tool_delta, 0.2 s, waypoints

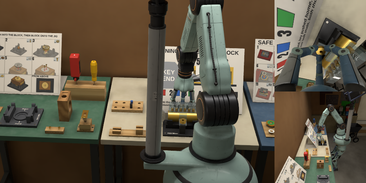R 209 1089 1646, -1 100 -2, -13 -2 -99, 20, tips 0 -15 145, 14 13 146, -19 7 146. Base. Camera 1163, 0 53 85, 100 -1 0

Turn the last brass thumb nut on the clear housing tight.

R499500498500500496503t500497500i502501500m498501500 B500500500
